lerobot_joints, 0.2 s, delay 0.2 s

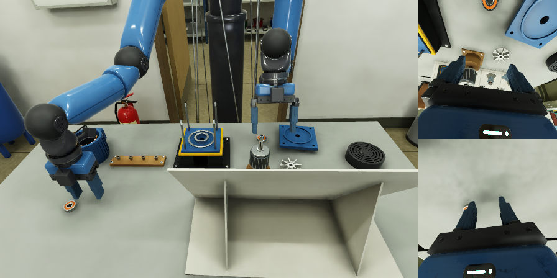R joints 15 42 56 0 -98 -15, 651 -366 38, 0 0 -100, 0 100 0, 50. L joints -16 3 126 -7 -106 13, 482 125 106, 40 0 -92, 0 100 0, 94. Torso joints 635. Camera 1042 -4 525, -78 -7 -63, -5 100 -6
{"right_j1.pos": 14.7, "right_j2.pos": 42.2, "right_j3.pos": 55.6, "right_j4.pos": -0.1, "right_j5.pos": -98.0, "right_j6.pos": -14.9, "right_grip.pos": 53, "left_j1.pos": -16.2, "left_j2.pos": 3.0, "left_j3.pos": 126.2, "left_j4.pos": -6.9, "left_j5.pos": -106.2, "left_j6.pos": 12.9, "left_grip.pos": 100, "t1.pos": 635.1}

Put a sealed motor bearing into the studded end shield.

{"right_j1.pos": 17.9, "right_j2.pos": 47.4, "right_j3.pos": 45.5, "right_j4.pos": -0.2, "right_j5.pos": -93.0, "right_j6.pos": -18.1, "right_grip.pos": 52, "left_j1.pos": -16.2, "left_j2.pos": 2.9, "left_j3.pos": 126.2, "left_j4.pos": -6.9, "left_j5.pos": -106.1, "left_j6.pos": 12.9, "left_grip.pos": 100, "t1.pos": 635.0}
